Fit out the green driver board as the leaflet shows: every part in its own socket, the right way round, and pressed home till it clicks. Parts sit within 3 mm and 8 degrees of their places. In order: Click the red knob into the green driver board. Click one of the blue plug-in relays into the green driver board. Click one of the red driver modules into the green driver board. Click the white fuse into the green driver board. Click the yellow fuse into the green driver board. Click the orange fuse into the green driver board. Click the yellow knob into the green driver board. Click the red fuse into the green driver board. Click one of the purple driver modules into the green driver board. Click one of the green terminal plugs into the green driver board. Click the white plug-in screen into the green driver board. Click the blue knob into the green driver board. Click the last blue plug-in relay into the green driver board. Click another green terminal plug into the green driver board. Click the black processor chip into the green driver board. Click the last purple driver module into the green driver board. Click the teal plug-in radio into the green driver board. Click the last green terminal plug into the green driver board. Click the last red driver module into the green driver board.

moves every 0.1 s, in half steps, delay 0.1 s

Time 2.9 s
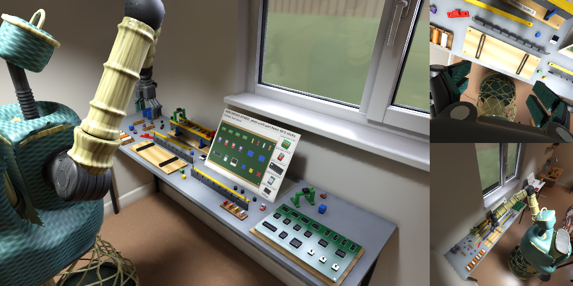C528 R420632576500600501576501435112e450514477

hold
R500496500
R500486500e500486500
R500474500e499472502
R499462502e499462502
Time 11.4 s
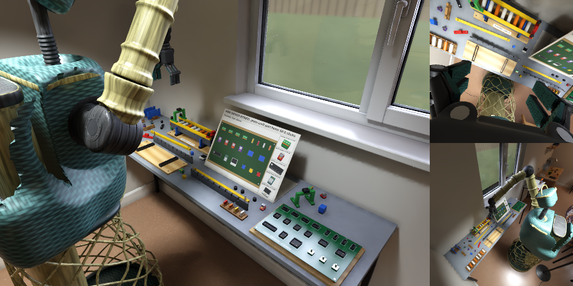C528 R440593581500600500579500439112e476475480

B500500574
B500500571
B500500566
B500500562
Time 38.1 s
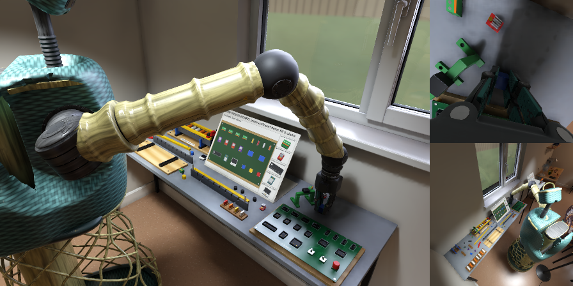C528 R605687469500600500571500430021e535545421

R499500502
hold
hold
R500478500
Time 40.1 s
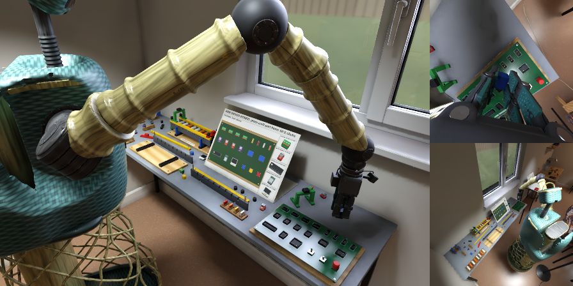C528 R602659429499600501468501405021e521515406

R493520431499556502500
R496542448499542502500
R498558466499528502500
R499558482500516500500
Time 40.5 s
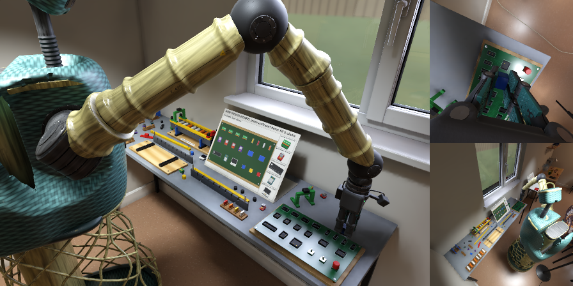C528 R600664415499600502433501426021e522516404

R499548494
R498534499
R497524500
R499512502
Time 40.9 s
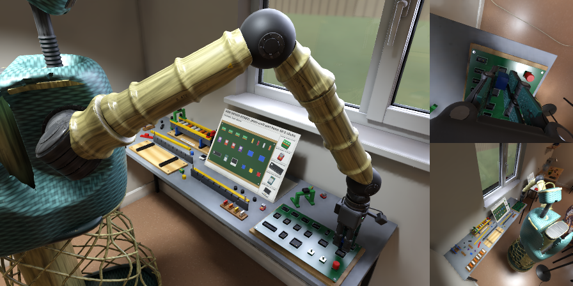C528 R600675412499600502428500431021e526523404

R499506502
hold
R499500502
hold
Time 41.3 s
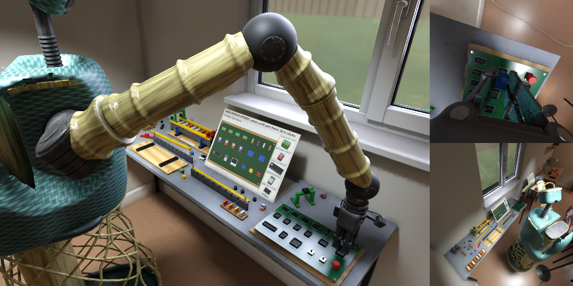C528 R600677412499600502428501431021e527524405

hold
R500504503498500499500
R499510504497500498500
R499512504
R500512500
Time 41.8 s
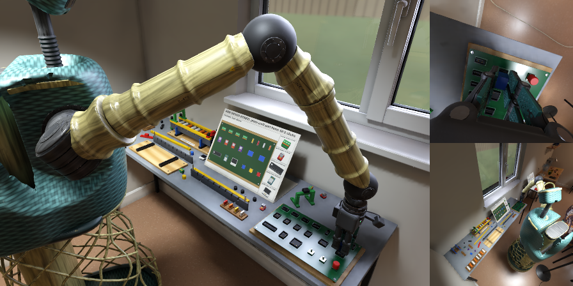C528 R600678413500600500428500431021e527525406

R501508498
R503504500
R500502503
R498502503
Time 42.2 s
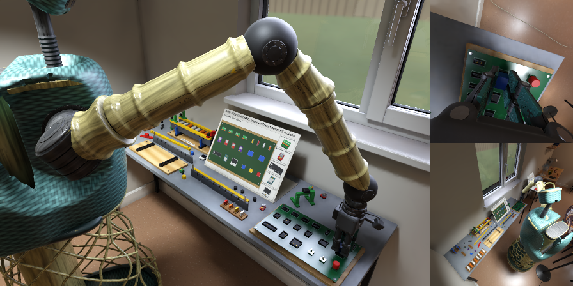C528 R601680413500600500428500431021e528527407

R496502505
R496502502
R497504500
R498510499
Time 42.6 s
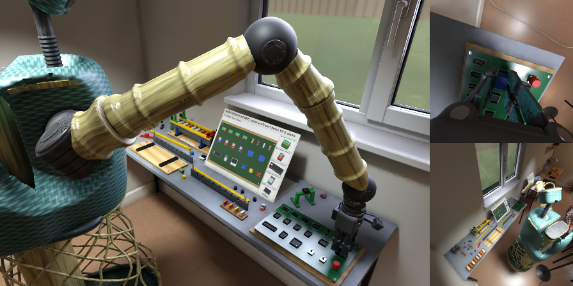C528 R600681413501600500428500431021e528527407

R500516500
R499522502
R500524500
R500520500
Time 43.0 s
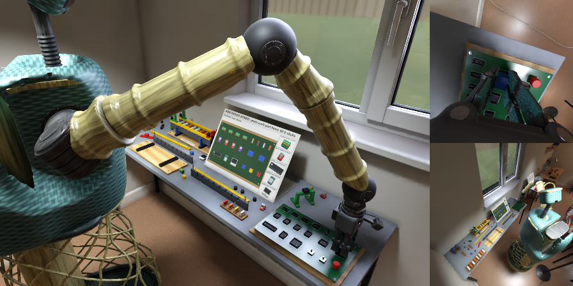C528 R600681413501600500428500431021e528527407

R499506502
R499494502
R500490503e497494490
Re499496492
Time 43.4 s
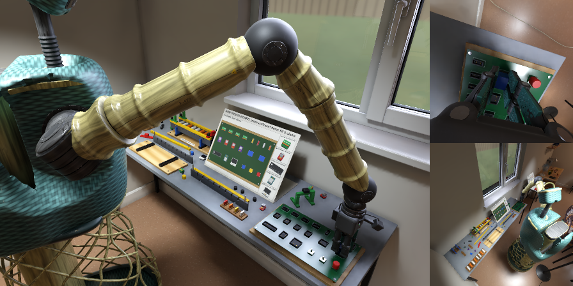C528 R600681413500600500428500431021e528527407

hold
hold
R499490502500500500512
hold
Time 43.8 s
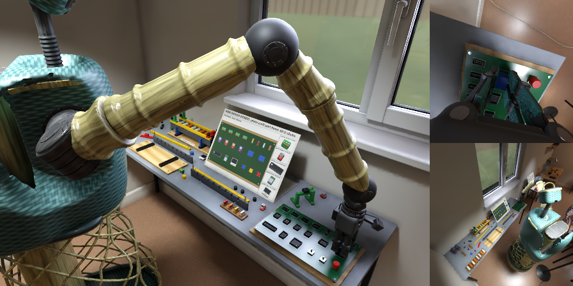C528 R600681413500600500428500431021e528527406

hold
hold
hold
hold
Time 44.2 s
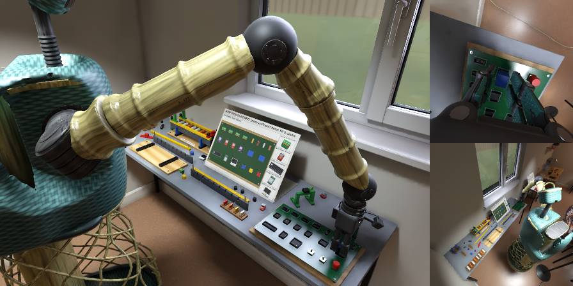C528 R600680413500600500428500431033e528526406

hold
hold
hold
hold
R500478500
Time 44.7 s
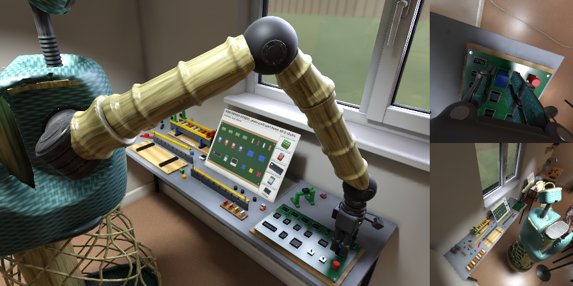C528 R600680413500600500428500431033e528526406

R496452502500502500491
R485428517500510500500
R472420532500520500500
R455438551500536500500
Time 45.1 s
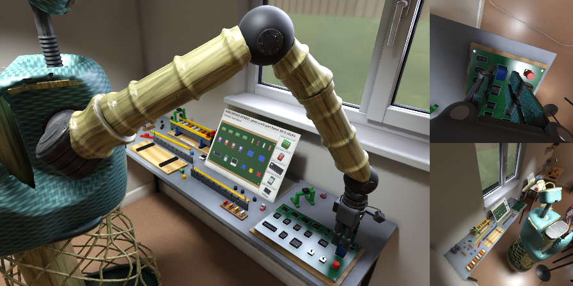C528 R599671414500600501426501433024e524519406

R439466567499548502500
R430488575499552502500
R430496575499554502500
R430498573499556502500
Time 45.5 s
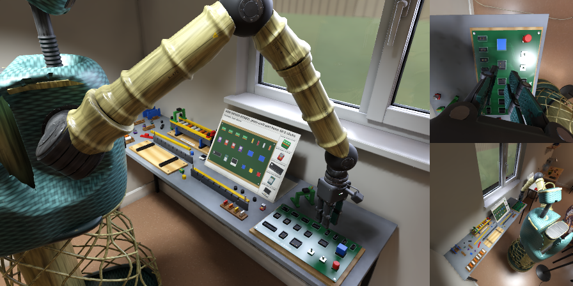C528 R587662427501600501408501460024e515508422

R431500574500554500500
R429500577500554500500
R430500580499554502500
R429498577500552503500e452488579
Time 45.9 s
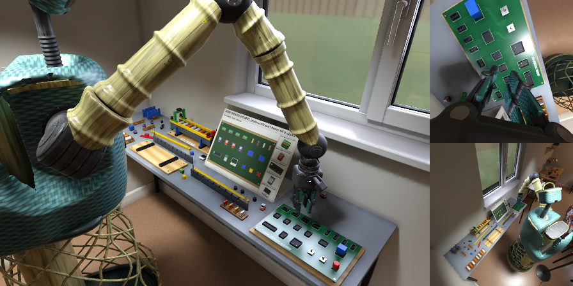C528 R572662443501600500400501501024e506503443

R430500575502554501500e450490575
R431502574500554500500e447494580
R433508572500552500500e446502582
R437532566500546500500e465518571
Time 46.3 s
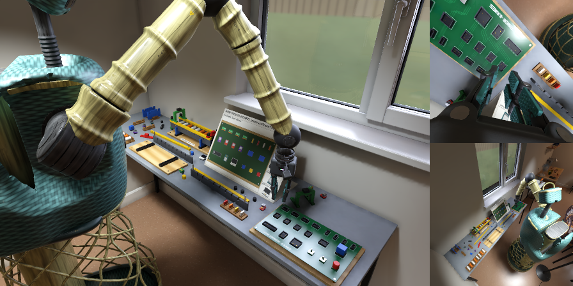C528 R557662460501600500409501542024e494501462

R450556552500538503500e496532546
R470570530500524503500e531540512
R488570513
R498552503501502498500
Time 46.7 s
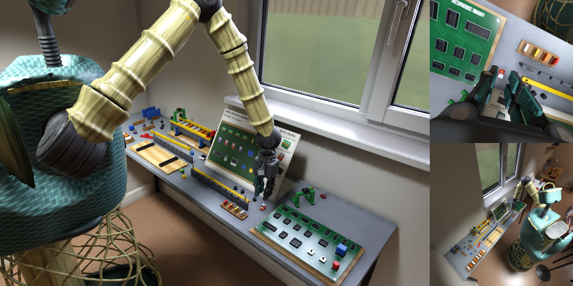C528 R546673472500600500425500566024e492508472

R499532502
R500514500
hold
hold
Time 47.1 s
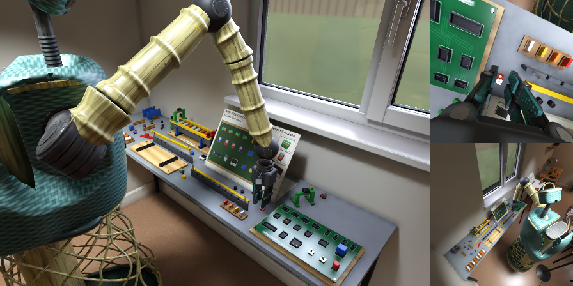C528 R546681472500600500425500566024e497513472

R498498499
R498500499
R501512498
R501524498
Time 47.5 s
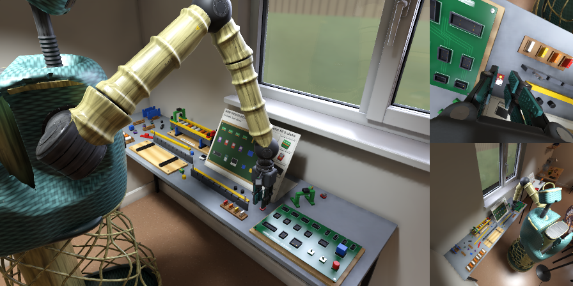C528 R546681472501600500425500566024e498513472

R498530499
R498526499
R500516500
R500508500
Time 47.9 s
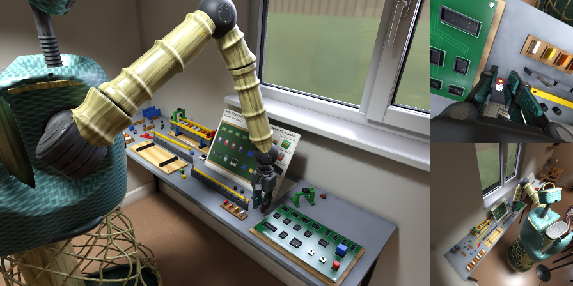C528 R546687471500600500425500566024e502518472

hold
hold
R499500502500500500476
hold
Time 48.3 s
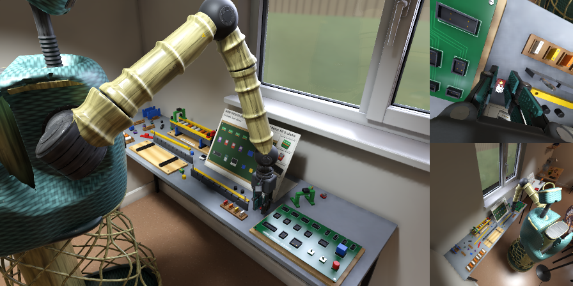C528 R546688471501600500425500566024e502518472

hold
hold
hold
hold
R500476500
